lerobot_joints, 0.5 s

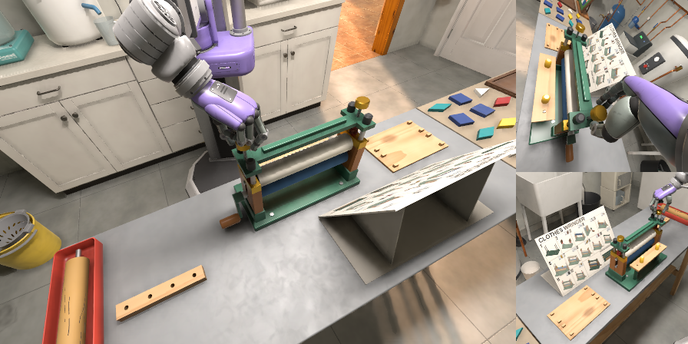R joints -8 100 112 34 -85 -66, 641 197 275, 0 -1 -100, 25 97 -1, 34, tips 15 22 122, 24 71 123, 6 71 123, -8 31 78, -18 32 70. Torso joints 654. Base. Camera 991 240 586, -65 -4 -76, 2 100 -7
{"j1.pos": -8.4, "j2.pos": 100.0, "j3.pos": 112.3, "j4.pos": 33.6, "j5.pos": -84.9, "j6.pos": -65.5, "grip.pos": 36, "thumb_x.pos": 14.7, "thumb_y.pos": 22.4, "thumb_z.pos": 121.8, "index_x.pos": 23.6, "index_y.pos": 71.3, "index_z.pos": 123.3, "middle_x.pos": 6.3, "middle_y.pos": 71.3, "middle_z.pos": 122.8, "ring_x.pos": -8.5, "ring_y.pos": 30.9, "ring_z.pos": 78.0, "little_x.pos": -18.3, "little_y.pos": 32.1, "little_z.pos": 70.4, "t1.pos": 653.7, "forward.pos": 0.0, "left.pos": 0.0, "turn_left.pos": 0.0}

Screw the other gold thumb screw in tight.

{"j1.pos": -8.4, "j2.pos": 100.0, "j3.pos": 112.3, "j4.pos": 33.6, "j5.pos": -84.9, "j6.pos": -65.5, "grip.pos": 11, "thumb_x.pos": 17.6, "thumb_y.pos": 45.4, "thumb_z.pos": 114.6, "index_x.pos": 22.0, "index_y.pos": 55.3, "index_z.pos": 120.5, "middle_x.pos": 5.4, "middle_y.pos": 57.1, "middle_z.pos": 118.4, "ring_x.pos": -8.5, "ring_y.pos": 29.9, "ring_z.pos": 74.0, "little_x.pos": -17.3, "little_y.pos": 31.1, "little_z.pos": 66.4, "t1.pos": 653.7, "forward.pos": 0.0, "left.pos": 0.0, "turn_left.pos": 0.0}
